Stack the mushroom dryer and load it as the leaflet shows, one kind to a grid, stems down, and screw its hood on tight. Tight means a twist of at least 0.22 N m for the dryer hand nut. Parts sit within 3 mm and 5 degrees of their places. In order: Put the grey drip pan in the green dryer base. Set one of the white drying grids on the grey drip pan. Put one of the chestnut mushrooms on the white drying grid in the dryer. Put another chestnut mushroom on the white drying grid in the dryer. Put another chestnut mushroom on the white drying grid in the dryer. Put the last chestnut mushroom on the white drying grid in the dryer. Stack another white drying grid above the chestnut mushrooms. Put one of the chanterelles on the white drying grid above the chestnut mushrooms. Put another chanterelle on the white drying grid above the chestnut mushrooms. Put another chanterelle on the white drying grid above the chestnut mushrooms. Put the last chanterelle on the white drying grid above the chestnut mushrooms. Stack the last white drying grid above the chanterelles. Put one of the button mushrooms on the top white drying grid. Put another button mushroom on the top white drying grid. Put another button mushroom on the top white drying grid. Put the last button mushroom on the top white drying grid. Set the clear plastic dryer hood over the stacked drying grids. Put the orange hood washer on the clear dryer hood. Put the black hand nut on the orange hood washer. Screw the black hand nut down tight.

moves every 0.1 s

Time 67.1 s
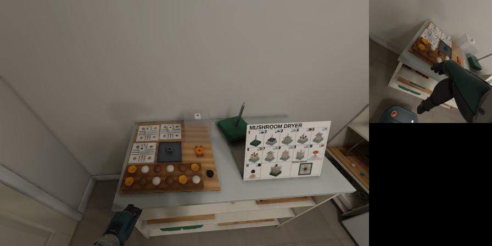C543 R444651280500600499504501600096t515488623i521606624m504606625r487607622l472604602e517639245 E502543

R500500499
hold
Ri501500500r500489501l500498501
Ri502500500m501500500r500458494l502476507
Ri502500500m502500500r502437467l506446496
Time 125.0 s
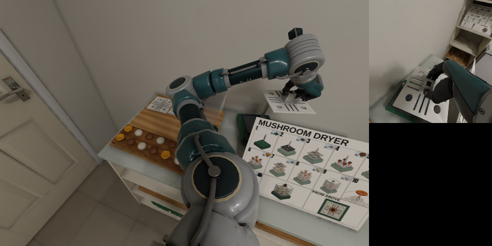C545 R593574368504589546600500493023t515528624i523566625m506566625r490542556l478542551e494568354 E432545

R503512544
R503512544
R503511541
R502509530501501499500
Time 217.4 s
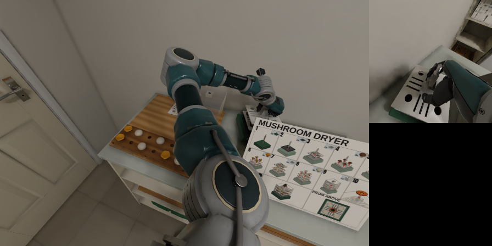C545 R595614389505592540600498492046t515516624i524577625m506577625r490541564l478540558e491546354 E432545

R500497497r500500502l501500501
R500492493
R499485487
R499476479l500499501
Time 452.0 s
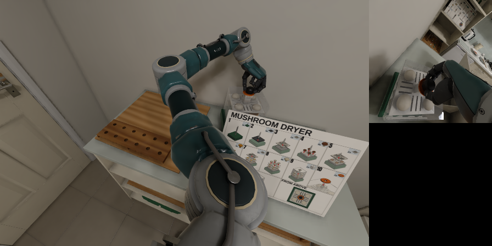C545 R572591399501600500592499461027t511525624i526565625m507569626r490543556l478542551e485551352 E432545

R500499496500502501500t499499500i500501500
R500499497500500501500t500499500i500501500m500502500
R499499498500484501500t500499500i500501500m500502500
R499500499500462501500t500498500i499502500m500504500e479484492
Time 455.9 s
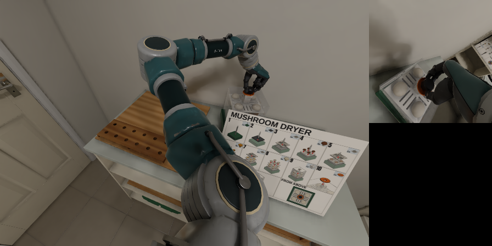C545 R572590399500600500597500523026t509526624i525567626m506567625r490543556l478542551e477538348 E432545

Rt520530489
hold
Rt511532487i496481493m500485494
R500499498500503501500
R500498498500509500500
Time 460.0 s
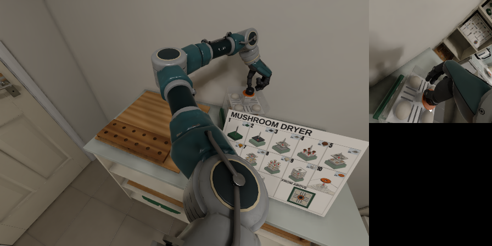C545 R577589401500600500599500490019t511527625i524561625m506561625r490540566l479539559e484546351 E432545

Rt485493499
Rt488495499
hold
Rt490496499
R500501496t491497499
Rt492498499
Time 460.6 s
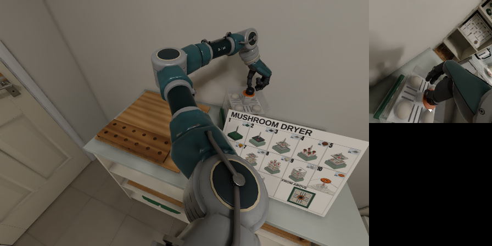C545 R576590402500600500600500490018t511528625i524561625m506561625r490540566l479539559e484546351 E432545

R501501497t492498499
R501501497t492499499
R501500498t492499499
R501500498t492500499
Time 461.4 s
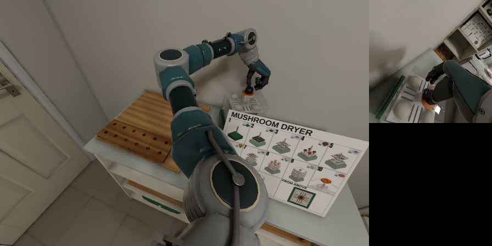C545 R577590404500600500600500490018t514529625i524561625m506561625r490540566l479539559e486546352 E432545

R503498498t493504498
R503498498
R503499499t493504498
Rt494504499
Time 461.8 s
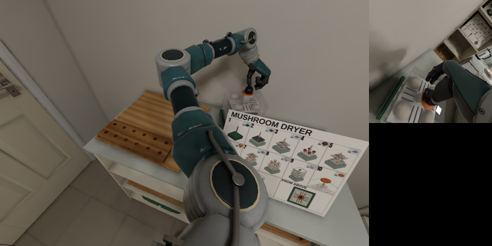C545 R577590405500600500600500490016t513531624i524561625m506561625r490540566l479539559e487547352 E432545

R502500500
R502499500t496503499
R502499501t498501499
R501500501t501500500
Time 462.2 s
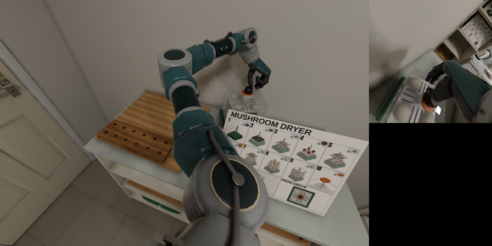C545 R578590406500600500600500490012t509535623i524561625m506561625r490540566l479539559e488547353 E432545

R501500502t504498501
R501500502t505498501
R502499502
Rt502499500
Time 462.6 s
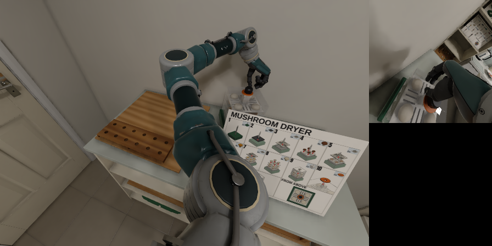C545 R578590407500600500600500491014t514533624i524561625m506561625r490540566l479539559e490547353 E432545

R501499500
hold
R500500499
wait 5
R501499498
hold
hold
hold
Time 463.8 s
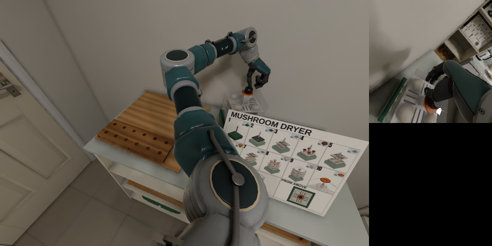C545 R578590408500600500600500491014t514532624i524561625m506561625r490540566l479539559e490547354 E432545

R500493498
R500486497
R499478495
R496474492t501497500i500503500m500503500e499488498
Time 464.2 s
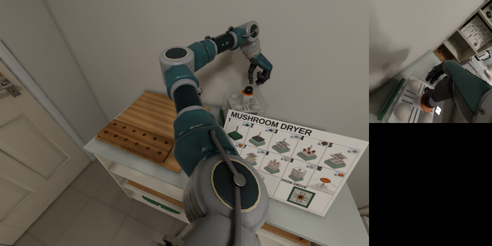C545 R578584407500600500600500491014t514532624i524561625m506562625r490540566l479539559e490546353 E432545

R491473486t501491500i500509500m500509500
R485475479t500486500i500514500m500514500
R480478472t500483500i500517500m500516500
R476481468t500485500i500514500m500514500
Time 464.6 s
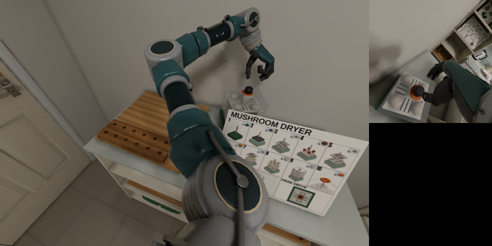C545 R572575400500600500600500491042t515519624i524576625m506576625r490540566l479539559e482541350 E432545

R475483467i500509500e470492487
R477486470
R484489477
R491493484
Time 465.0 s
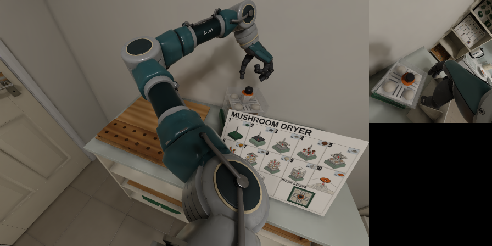C545 R563569388500600500600500491060t515509624i524584625m506584625r490540566l479539559e470538345 E432545

R496497492
hold
hold
R501499498
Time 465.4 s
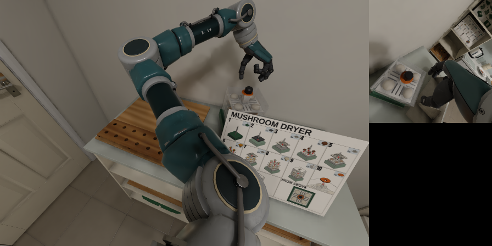C545 R562569387500600500600500491060t515509624i524584625m506584625r490540566l479539559e469538344 E432545

hold
hold
hold
hold
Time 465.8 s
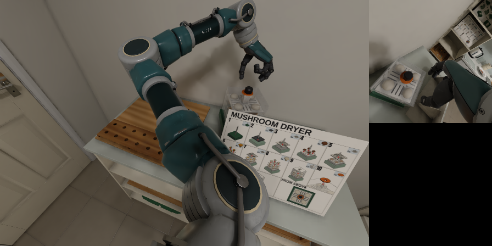C545 R562569387500600500600500491060t515509624i524584625m506584625r490540566l479539559e469538344 E432545

hold
hold
hold
hold
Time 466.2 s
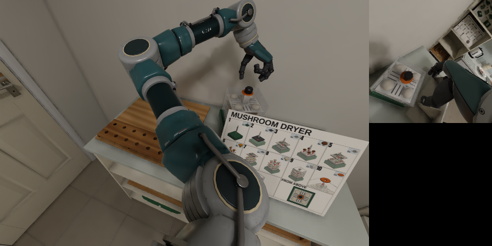C545 R562569387500600500600500491060t515509624i524584625m506584625r490540566l479539559e469538344 E432545

done
